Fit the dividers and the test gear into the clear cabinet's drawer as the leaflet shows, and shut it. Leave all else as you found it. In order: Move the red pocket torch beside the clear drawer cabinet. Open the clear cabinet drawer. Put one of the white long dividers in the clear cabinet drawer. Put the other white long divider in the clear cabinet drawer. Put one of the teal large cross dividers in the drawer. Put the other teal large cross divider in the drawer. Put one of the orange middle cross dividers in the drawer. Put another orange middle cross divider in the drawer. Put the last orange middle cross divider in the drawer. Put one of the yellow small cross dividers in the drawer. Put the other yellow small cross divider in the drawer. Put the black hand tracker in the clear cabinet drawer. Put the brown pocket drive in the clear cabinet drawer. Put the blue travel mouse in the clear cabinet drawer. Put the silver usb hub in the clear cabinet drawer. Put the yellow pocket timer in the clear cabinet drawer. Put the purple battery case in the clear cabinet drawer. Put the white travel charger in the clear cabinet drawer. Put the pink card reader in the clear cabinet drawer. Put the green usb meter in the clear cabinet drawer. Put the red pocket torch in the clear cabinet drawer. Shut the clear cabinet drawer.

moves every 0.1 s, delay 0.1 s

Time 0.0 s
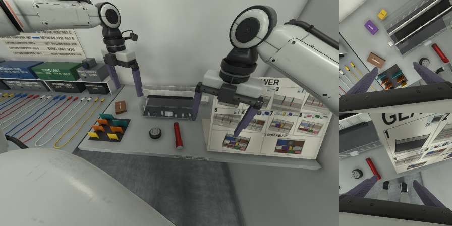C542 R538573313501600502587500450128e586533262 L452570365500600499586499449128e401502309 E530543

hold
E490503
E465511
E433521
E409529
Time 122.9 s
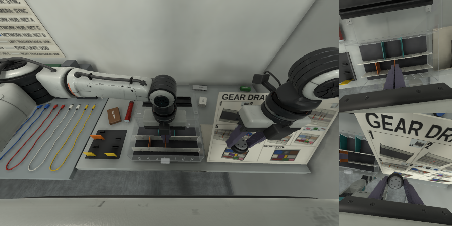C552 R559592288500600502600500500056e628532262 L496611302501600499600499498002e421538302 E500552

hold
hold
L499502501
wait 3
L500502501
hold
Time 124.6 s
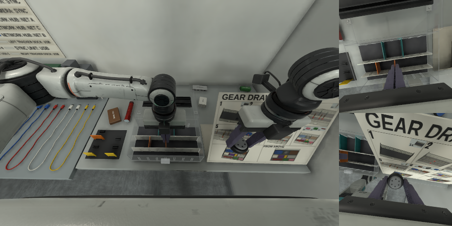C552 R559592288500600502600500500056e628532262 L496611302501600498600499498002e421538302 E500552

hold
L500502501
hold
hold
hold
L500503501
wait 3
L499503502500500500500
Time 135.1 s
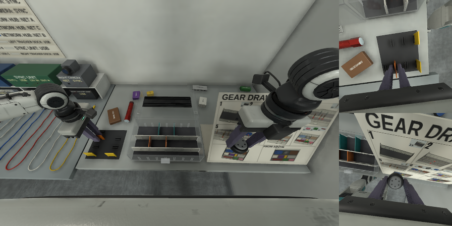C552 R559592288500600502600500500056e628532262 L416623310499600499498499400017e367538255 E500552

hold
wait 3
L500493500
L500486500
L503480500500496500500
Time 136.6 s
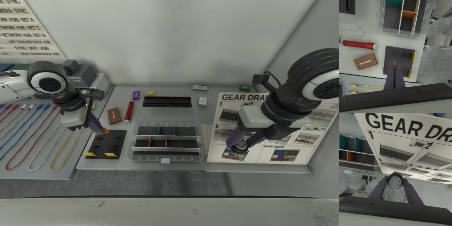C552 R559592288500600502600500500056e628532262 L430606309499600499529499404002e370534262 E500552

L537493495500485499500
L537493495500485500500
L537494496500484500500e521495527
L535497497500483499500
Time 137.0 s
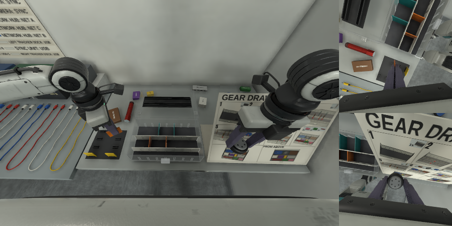C552 R559593288500600502600500500056e628532262 L446603307499600499550500413002e378533274 E500552

L534498497500483499500
L533499497501483499500
L533500498501483499500
L533501498501482498500
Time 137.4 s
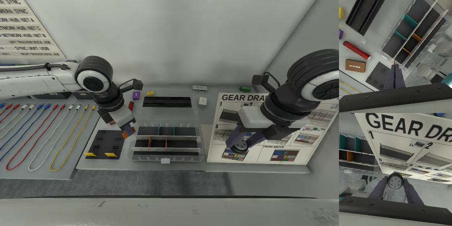C552 R559593288500600502600500500056e628532262 L461602306500600500571500429002e389532285 E500552

L533501498501482499500e525498518
L532501498501483499500
L532500498501483499500
L533500497501482499500
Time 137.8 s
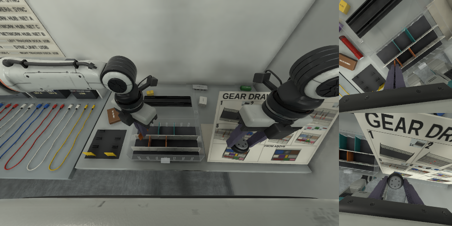C552 R559591288500600502600500500056e628531262 L476601305501600501587500451002e401530294 E500552

L532501497501482499500
L532501498501483499500
L532501498501483499500
L530502498501483499500
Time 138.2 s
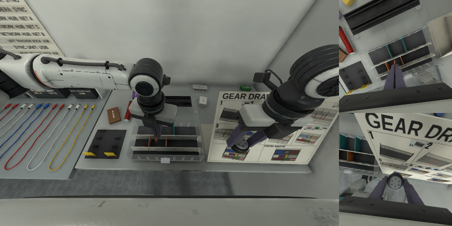C552 R559591288500600502600500500056e628531262 L490601304501600503597500476002e415531300 E500552

L526503498501484499500
L520506499501490499500
L514508500
L509510500
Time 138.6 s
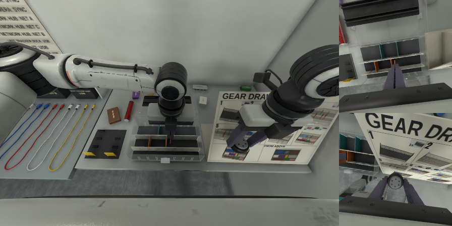C552 R559591288500600502600500500056e628531262 L501603303500600504600500498002e427532303 E500552

L506510500
L504509500
L502508500e502501500
L501508500
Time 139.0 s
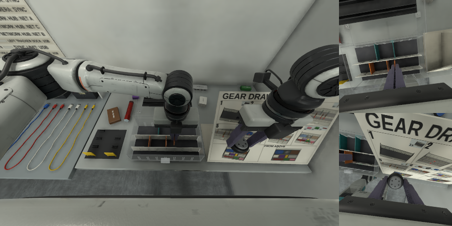C552 R559591288500600502600500500056e628531262 L504607303501600504600499498002e430535303 E500552

L501507500
hold
L500501500
hold
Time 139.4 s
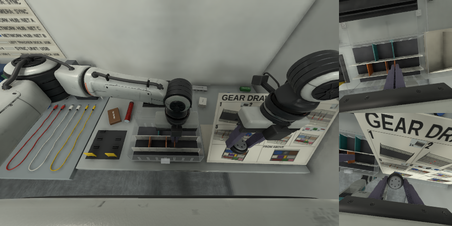C552 R558593288500600502600500500056e628532262 L505611303501600504600499498002e430537303 E500552

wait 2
L500501500
L500502499
hold
L500500498
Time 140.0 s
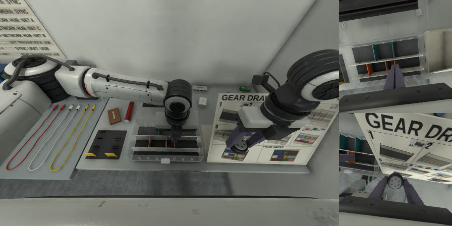C552 R559593288500600502600500500056e628532262 L504612302501600504600499498002e430537303 E500552

hold
L499499499
L499500499498500500500
L500500499497500500500
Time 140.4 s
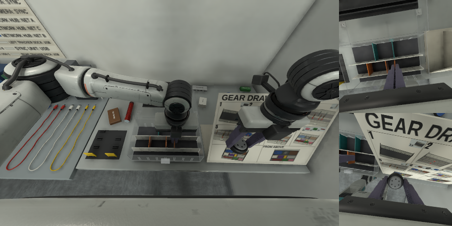C552 R559593288500600502600500500056e628532262 L504612302501600504600499498002e430537303 E500552

L500501499496500500500
L500501500496500500500
hold
L500501500
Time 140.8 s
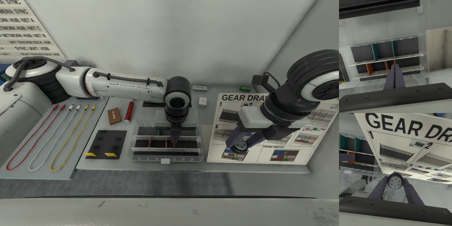C552 R559593288500600502600500500056e628532262 L504612302501600499600499498002e430538303 E500552

hold
hold
hold
L500502500
L500503500
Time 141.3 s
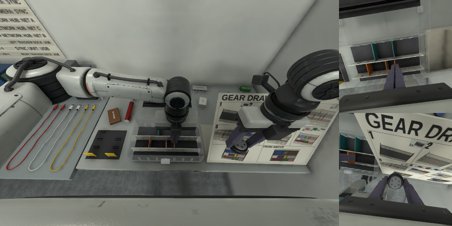C552 R559593288500600502600500500056e628532262 L504613302501600499600499498002e430539303 E500552

hold
L500501500
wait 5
L500501500
hold
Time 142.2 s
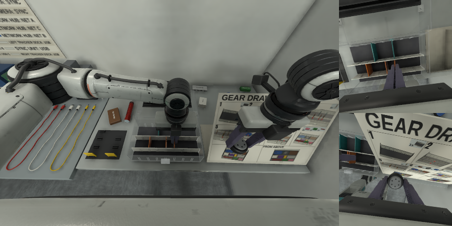C552 R559593288500600502600500500056e628532262 L504614302501600499600499498002e430539303 E500552

hold
hold
L501503500
L501507500
L500510500
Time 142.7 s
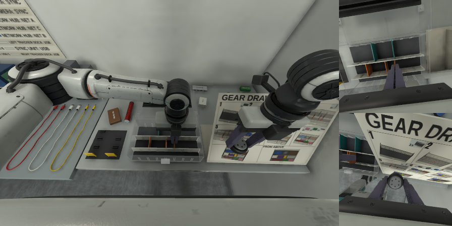C552 R559593288500600502600500500056e628532262 L504614302501600499600499498002e430540303 E500552

L500511500
L500512501
L500512501
L500510500
